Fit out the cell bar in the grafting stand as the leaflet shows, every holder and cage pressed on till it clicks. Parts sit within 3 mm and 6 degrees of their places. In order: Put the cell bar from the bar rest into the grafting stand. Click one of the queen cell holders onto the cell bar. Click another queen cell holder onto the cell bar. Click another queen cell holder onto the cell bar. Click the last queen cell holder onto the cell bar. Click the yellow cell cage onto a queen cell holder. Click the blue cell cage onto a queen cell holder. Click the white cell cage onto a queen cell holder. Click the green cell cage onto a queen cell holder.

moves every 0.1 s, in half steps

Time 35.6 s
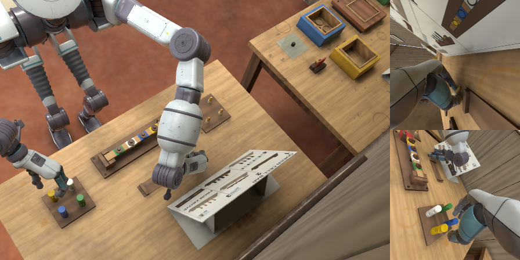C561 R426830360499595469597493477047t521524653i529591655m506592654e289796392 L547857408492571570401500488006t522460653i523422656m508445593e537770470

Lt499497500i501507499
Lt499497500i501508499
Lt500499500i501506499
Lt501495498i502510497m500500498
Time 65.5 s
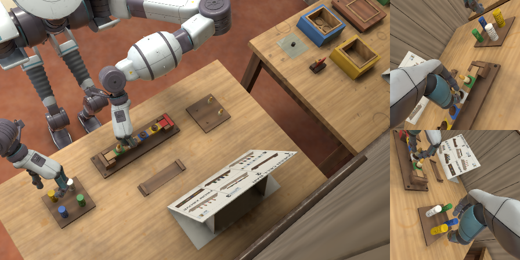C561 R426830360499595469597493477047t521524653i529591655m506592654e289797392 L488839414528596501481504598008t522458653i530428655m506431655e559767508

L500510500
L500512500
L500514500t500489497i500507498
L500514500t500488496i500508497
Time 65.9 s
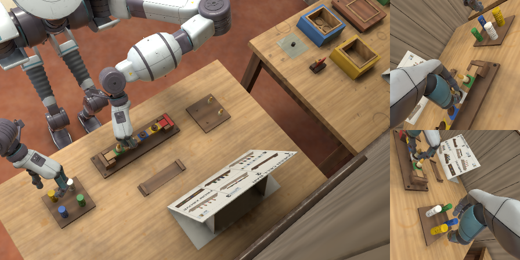C561 R426830360499595469597493477047t521524653i529591655m506592654e289797392 L488841414528596501481504598008t522458653i530428655m505431655e559768508

L500514500t500486496i499509497m501506497
Li499508497
hold
hold
L500504500t500491498i500505499m500503499
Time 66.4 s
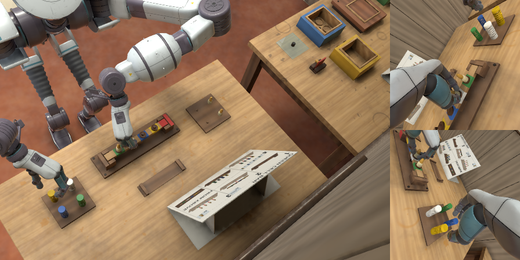C561 R426830360499595469597493477047t521524653i529591655m506592654e289797392 L488842414528596501480505598008t521458653i530429654m506431654e559769508

L500500500t500499500i500501500m500501500
Lt500501500i500499500m500499500
hold
Lt500501500i500499500m500499500
L500500500i500499500m500499500
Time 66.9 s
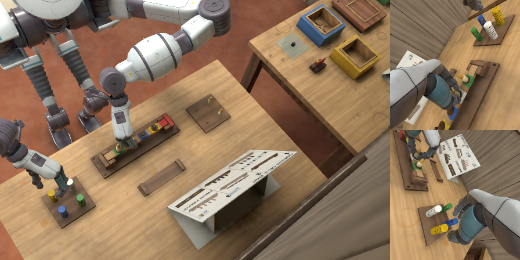C561 R426830360499595469597493477047t521524653i529591655m506592654e289797392 L488841414528596501481504598011t522460653i530427655m506430655e559769508

L500490500t500504500i500496500m500495500
L501478501t500508499i500491499m501490499
L509462505t500510500i500489500m500486500e498474520
L519450512t500506500i500492500m500490500
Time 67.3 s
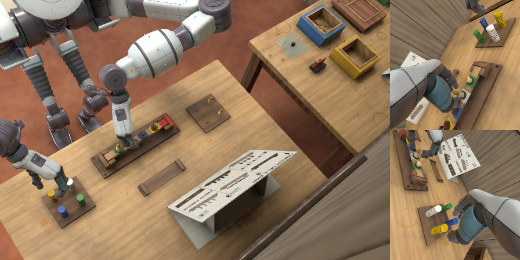C561 R426830360499595469597493477047t521524653i529591655m506592654e289797392 L489835415528596501481504598030t522468653i530417654m506418654e559766510

L542448531t500502500
L567454551m500499500
L585468562501498501500
L593480567e532550627
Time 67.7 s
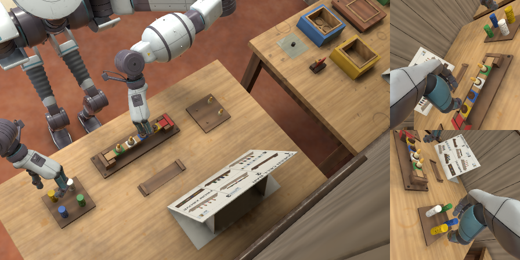C561 R426830360500595469597493477047t521524653i529591655m506592654e289797392 L504827426528596502480504598033t522468653i530416654m506415654e564767530

L595492568
L595498568
L595502568
L593506570e493542629
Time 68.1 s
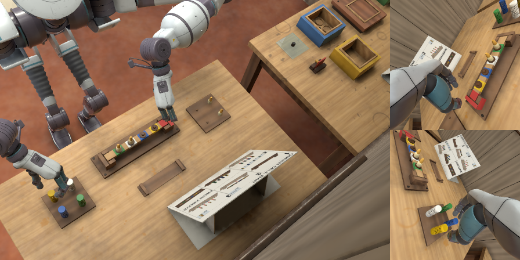C561 R426830360500595469597493477047t521524653i529591655m506592654e289797392 L525826441528596502480504598033t522469653i530416654m506415654e567779560

L593512570501498501500e484540624
L595514568e478544616
L595518568
L593520567
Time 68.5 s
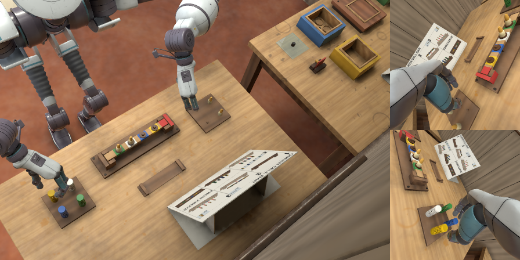C561 R426830360500595469597493477047t521524653i529591655m506592654e289796392 L546830456527596502479503598033t522469653i530416654m506415654e563789586

L591528567
L588532564501498499500
L576538556
L560540544
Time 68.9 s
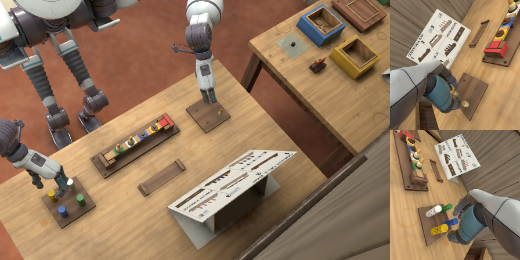C561 R426830360499595469597493477047t521524653i529591655m506592654e289797392 L563837469527596503479503598033t522469653i530416654m506415654e555798605

L536534525
L515524511
L503512503
L500506500
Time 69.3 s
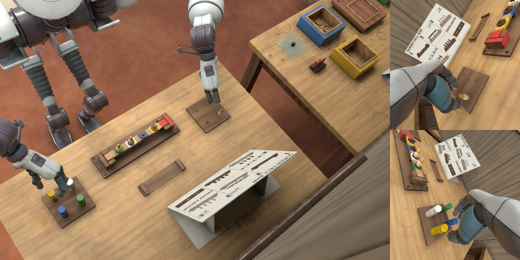C561 R426830360499595469597493477047t521524653i529591655m506592654e289797392 L567841471528596503479503598033t522469653i530416654m506415654e553800609

L500504500
hold
hold
hold
L501508501
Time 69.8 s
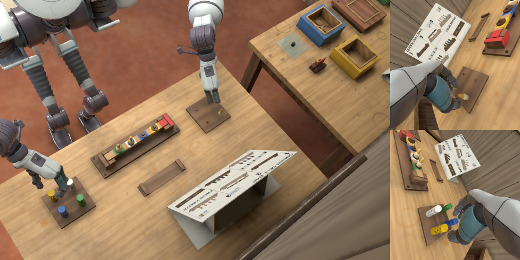C561 R426830360499595469597493477047t521524653i529591655m506592654e289797392 L567842471528596503479503598033t522469653i530416654m506415654e553800609

L501518501
L501530501
L500538500
L500538500
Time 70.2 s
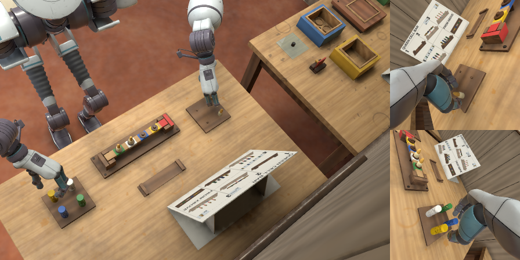C561 R426830360499595469597493477047t521524653i529591655m506592654e289797392 L567849472528596503478503598033t522469653i530416654m506415654e552801610

L500532500
L500524500
L500516500
hold
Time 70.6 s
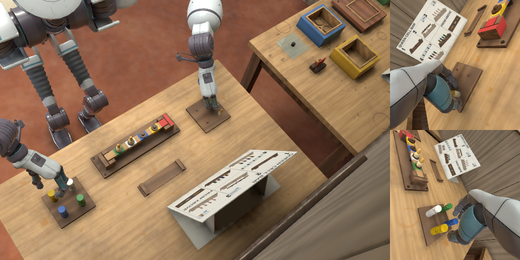C561 R426830360499595469597493477047t521524653i529591655m506592654e289797392 L567854472528596503478503598033t522469653i530416654m506415654e552801610

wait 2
Lt500497500i500502500m500503500
Lt500496500i500504500m500505500
Lt500496500
Lt500496500i500504500m500505500
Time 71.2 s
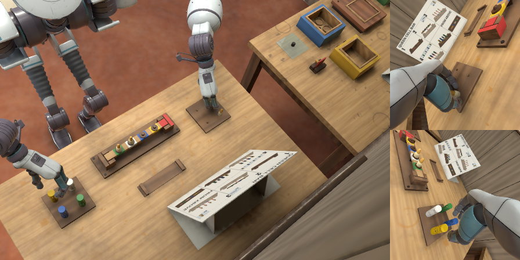C561 R426830360499595469597493477047t521524653i529591655m506592654e289797392 L567854472528596503479503598026t522465653i530419654m506419654e552801610

Li500504500m500505500
Lt500497500i500504500m500505500
Lt500497500i500504500m500505500
Lt500497500i500504500m500505500
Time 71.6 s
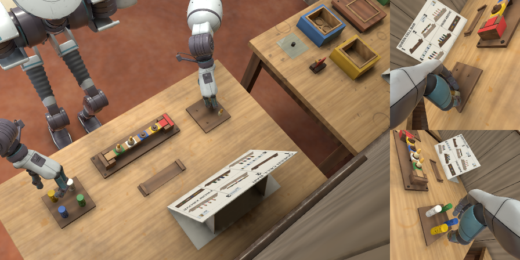C561 R426830360499595469597493477047t521524653i529591655m506592654e289797392 L567854472528596503479503598017t522462653i530423654m506425654e552801610

Lt499496500i500504500m500505500
Li500504500m500505500
Lt500501500i500504500m500501500
Lt500501500i500505500
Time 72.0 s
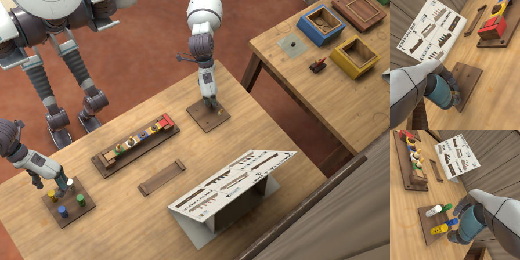C561 R426830360499595469597493477047t521524653i529591655m506592654e289797392 L567853472528596503479503598011t521460653i530428655m506429655e552801610

Lt500496499i500501499m500502499
Lt501490498i500503499m500504499
hold
Lt501490497i499504498
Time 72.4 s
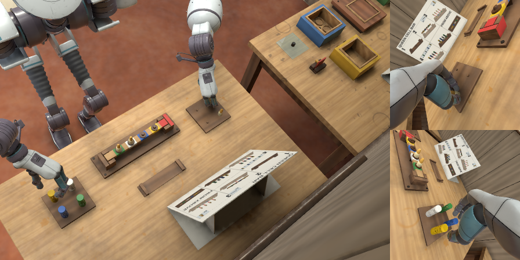C561 R426830360499595469597493477047t521524653i529591655m506592654e289797392 L567853472528596503479503598009t522458653i530428655m506430655e552801610

Li499506498m500504498
L500502500t500490498m501505498
Li500507498
hold
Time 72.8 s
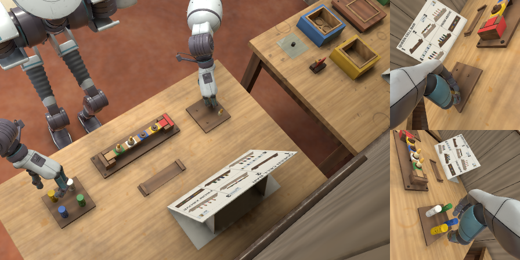C561 R426830360499595469597493477047t521524653i529591655m506592654e289797392 L567854472528596503479503598009t522458653i530429654m506430655e552801610

L500500500
L500492500
L497480497
L482464487t501490497i499506498m500505498
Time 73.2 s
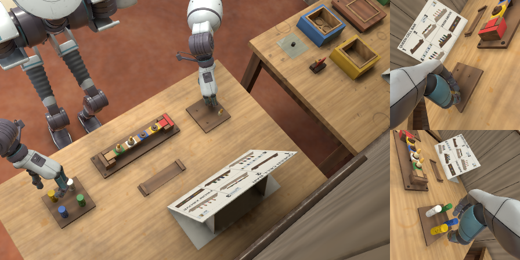C561 R426830360499595469597493477047t521524653i529591655m506592654e289797392 L567852471528596503478503598008t521458654i530429654m506430655e552801610

L464454475
L443452458
Re499500499 L428454445e535470432
Re499500499 L420462440t501489497e538460421
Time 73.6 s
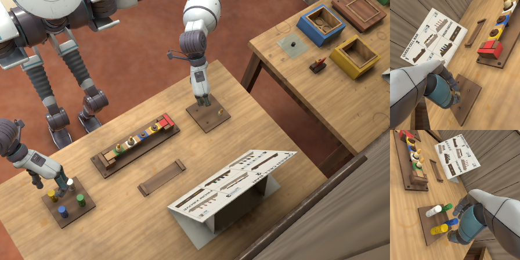C561 R426830360499595469597493477047t521524653i529591655m506592654e289797392 L555842463528596503479503598008t522458653i530429654m506430655e558797600

L417468440t501488496i500507497e536458414
L414472440500500500500t501486496i500508497m500506497e534462407
L414474437e530456394
L412478436e527454391
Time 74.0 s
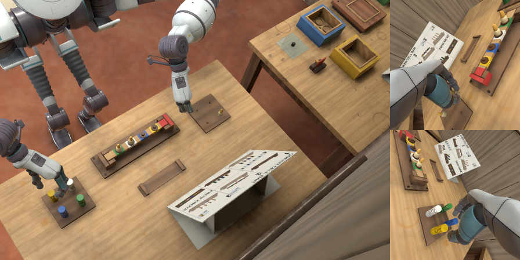C561 R426830360499595469597493477047t521524653i529591655m506592654e289797392 L537835450528596503478503598008t522457653i530429654m505431655e565788579

L412482436499502499500e518456383
L412486436e511454379
L411488437
L411494437
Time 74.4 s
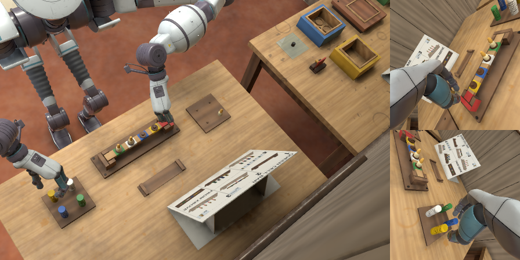C561 R426830360499595469597493477047t521524653i529591655m506592654e289797392 L517832436528596502479504598007t522457653i530429654m505431655e568778552

L414502437499500499500e490466372
L424514444e485476383
L436522455e486486406
L461526475
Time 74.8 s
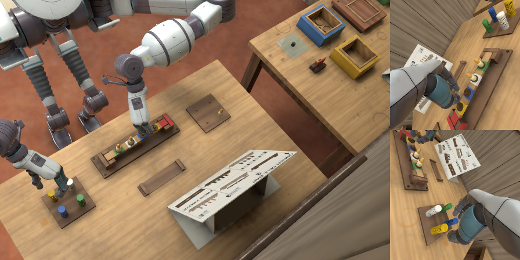C561 R426830360499595469597493477047t521524653i529591655m506592654e289797392 L500834424529596502479504598007t522457653i530429654m505431655e565773527

L484522491
L499514499t500489497i499507498m501505498
L500508500t500491497i500506498m501504498
hold
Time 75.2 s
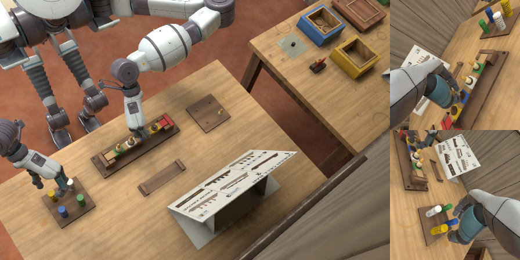C561 R426830360499595469597493477047t521524653i529591655m506592654e289797392 L498838423529596502479505598008t521457653i530428654m505431655e565774523

Li500506498
hold
hold
hold
L500502500
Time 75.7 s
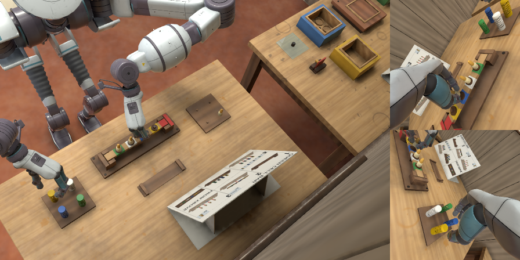C561 R426830360499595469597493477047t521524653i529591655m506592654e289797392 L498838423529596501479505598008t521458653i530429654m506431655e565774523

L501504499
L501506499
L500508500
L499510501
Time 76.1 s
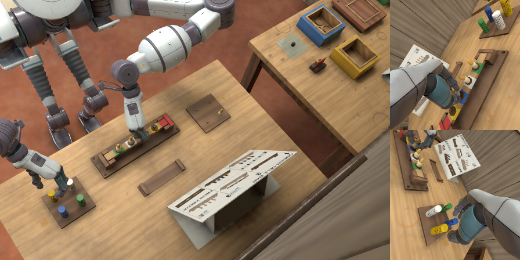C561 R426830360499595469597493477047t521524653i529591655m506592654e289797392 L498839422529596501479505598008t521458653i530429654m506431655e565775523

L500510500
L500512500
L500512500t500490497m500505498
L500514500t501488497i499507498
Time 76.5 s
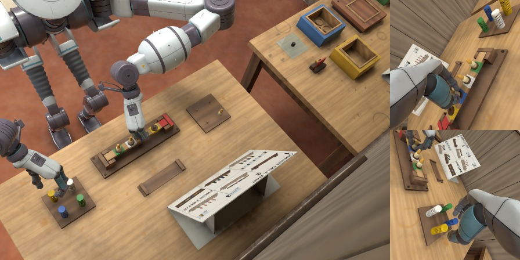C561 R426830360499595469597493477047t521524653i529591655m506592654e289797392 L498841422529596501479505598008t521457653i530429654m505431654e565776523

L500514500t501487496m501506497
Lt501486496i499508497
L501510501m501506498
hold
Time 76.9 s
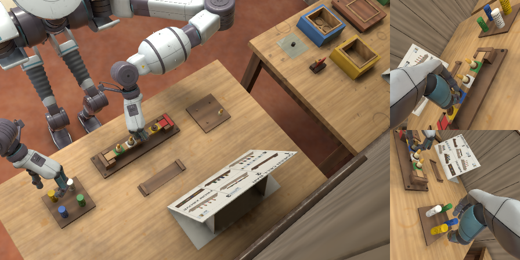C561 R426830360499595469597493477047t521524653i529591655m506592654e289797392 L498841422529596501479505598007t521458653i530429654m506431654e565777522

hold
L500504500t501493498i500504499m500503499
L500502500t501500500i500501500m500500499
L503502500t500501500i500499500
Lm500499500
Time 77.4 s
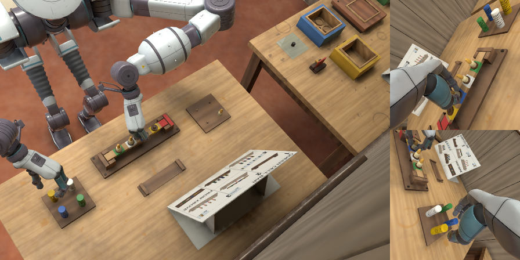C561 R426830360499595469597493477047t521524653i529591655m506592654e289797392 L498841422529596501479505598010t521459653i530429654m505430654e565777522

L500500500t500501500i500499500m500499500
L500498500i500499500m500498500
L500490500t500505500i500495500m501494500
L501478501t500508500i500489500m501489500e496484504
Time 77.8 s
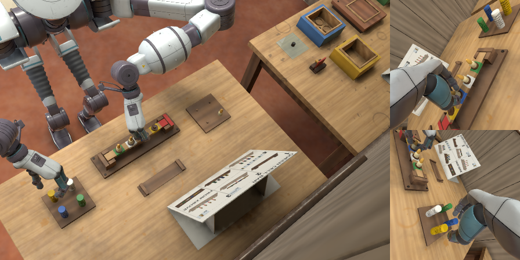C561 R426830360499595469597493477047t521524653i529591655m506592654e289797392 L498840422529596502479505598017t521462653i530425654m506426654e565776523

L512464505t500509500i500488500m500487500e498478520
L529454513t500505500i500493500m500492500e503482544
L558454526e512498579
L585460538e514510608
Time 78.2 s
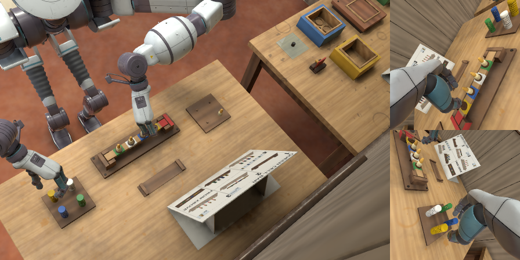C561 R426830360500595469597493477047t521524653i529591655m506592654e289797392 L507831426529596501479505598033t521469653i530416654m506416654e566773533

L601472547501502501500e511518624
L607480549e507530626
L608488548e501536617
L608494548501500501500e495536612
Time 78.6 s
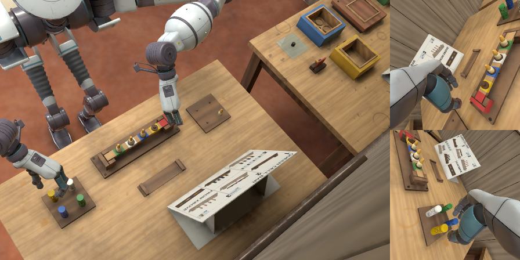C561 R426830360500595469597493477047t521524653i529591655m506592654e289797392 L531827437528596502480504598033t521469653i530416654m506416654e567779559

L610498549501502501500e489538607
L610504549e486540595
L610510549e482536587
L608516548500500500500e481534577
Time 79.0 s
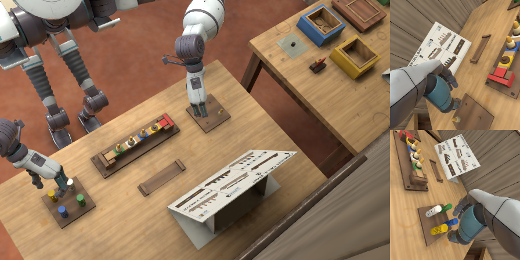C561 R426830360500595469597493477047t521524653i529591655m506592654e289797392 L555828448528596502481503598033t521469653i530416654m506416654e564787581

L605524548e479532567
L600534545501500501500
L582544538
L562552527
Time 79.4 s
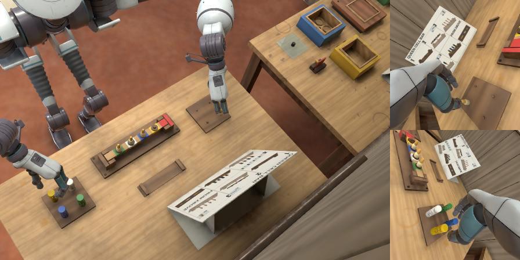C561 R426830360499595469597493477047t521524653i529591655m506592654e289797392 L575836456527596503482503598033t521469653i530416654m506416654e560794594

L535542516
L513528507
L501516501
L500508500
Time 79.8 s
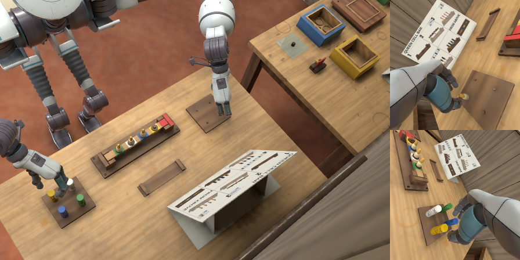C561 R426830360499595469597493477047t521524653i529591655m506592654e289797392 L578842458527596503481503598033t521469653i530416654m506416654e559796596

hold
hold
hold
L500508500
L500518500
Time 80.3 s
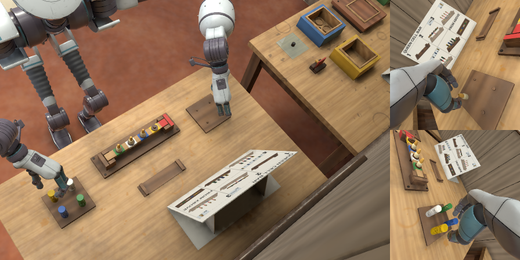C561 R426830360499595469597493477047t521524653i529591655m506592654e289797392 L578843458527596503481503598033t521469653i530416654m506416654e559796596

L500530500
L500538500
L500538500
L500532500
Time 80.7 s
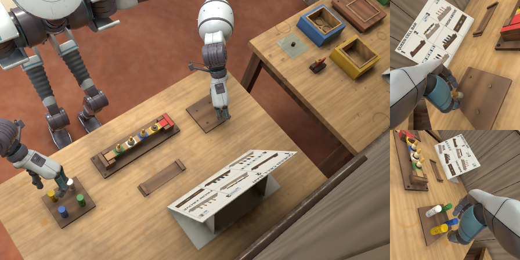C561 R426830360499595469597493477047t521524653i529591655m506592654e289797392 L578851458527596503481503598033t521469653i530416654m506416654e559798597

L499524501
L499516501
L501508501
hold
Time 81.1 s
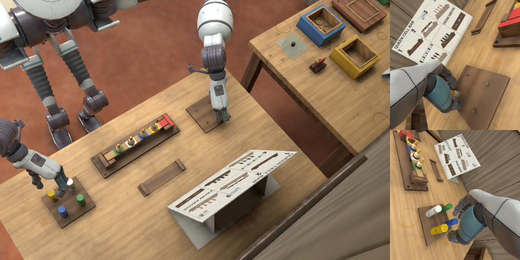C561 R426830360499595469597493477047t521524653i529591655m506592654e289797392 L578853458527596503481503598033t521469653i530416654m506416654e559798597

L500500500
hold
Lt500497500
Lt500494500i500504500m500504500
hold
Lt500495500i500504500
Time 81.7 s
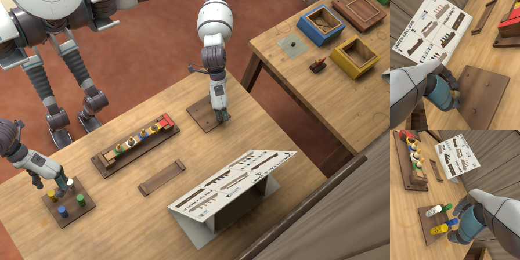C561 R426830360499595469597493477047t521524653i529591655m506592654e289797392 L578853458527596503481503598025t521464653i530419654m506419654e559798597

Lt500496500i500504500m500504500
Lt500496500i500504500
Lt500496500i500504500m500504500
Lt500496500i500504500m500504500
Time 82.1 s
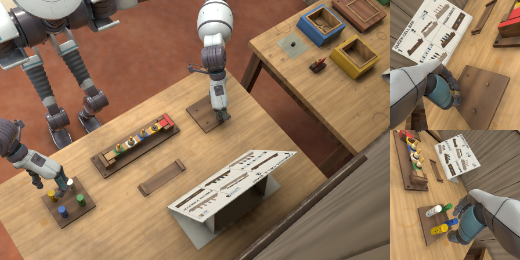C561 R426830360499595469597493477047t521524653i529591655m506592654e289797392 L578853458527596502481503598016t521460653i530423654m506423654e559798597

Lt500496500i500504500m500504500
Lt500495500i500504500m500504500
Lt500500499i500499500m500504500
Lt500497499i500501500m499500500
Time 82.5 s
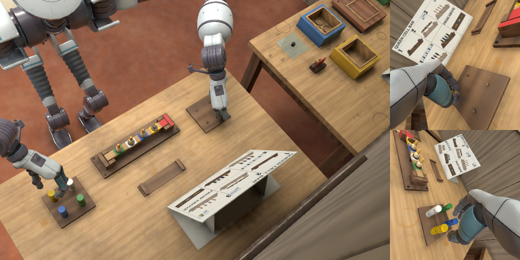C561 R426830360499595469597493477047t521524653i529591655m506592654e289797392 L578853458527596502481503598011t521457654i530426655m506426655e559798597

Lt501492497i500505498m500501499
Lt501488497i500507498m500501499
Lt501490497m500502499
Lm500503499
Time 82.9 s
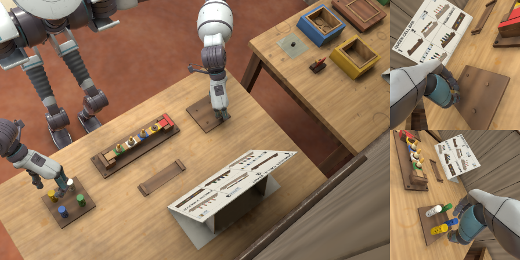C561 R426830360499595469597493477047t521524653i529591655m506592654e289797392 L578853458527596502481503598008t521455653i530427654m506426654e559798597

hold
L500500500i499506498m501504498
L500492500
L499482499
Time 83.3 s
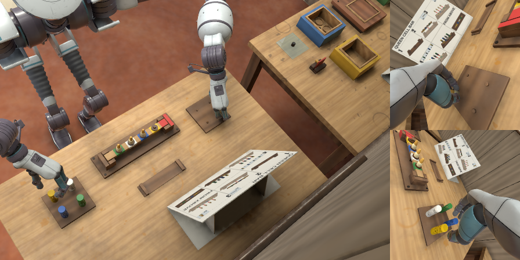C561 R426830360499595469597493477047t521524653i529591655m506592654e289797392 L578853458527596502481503598008t522455653i530427654m506426654e559798597

L487468493t501491498
L470456488
L448452479t501490497i500507498e510482480
Re497496500 L428454472e513476468
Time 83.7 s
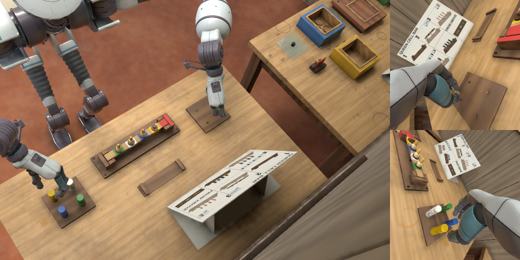C561 R426830360499595469597493477047t521524653i529591655m506592654e289796392 L571844456527596502481503598008t522455653i530427654m506426654e560796594

L419460466500498500500e515474460
L414466467499498501500t501489496i499508497m500505498e515474451
L411470464
L411474464
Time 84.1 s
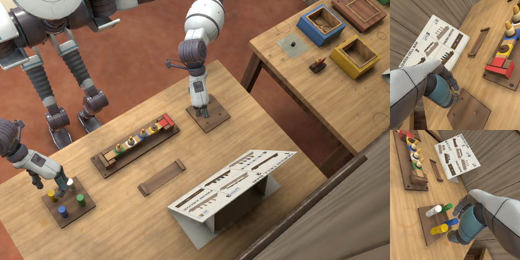C561 R426830360499595469597493477047t521524653i529591655m506592654e289796392 L553836448527596502481504598008t521455653i530427654m506426654e564791584

L411478464500498500500
L409480466e515466427
L408484464499498501500e512464422
L408488464e509464416
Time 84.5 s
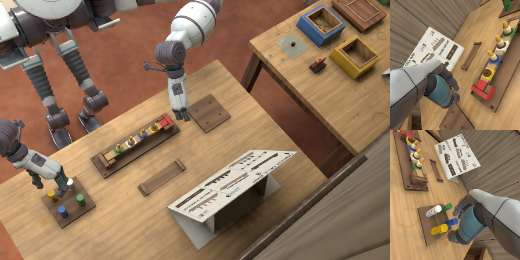C561 R426830360499595469597493477047t521524653i529591655m506592654e289796392 L533832441527596501479504598008t521455652i530427654m506426654e567784568

L408494464e508468409
L411500464e503470405
L422514469497498500500e501482414
L437526477e500490429
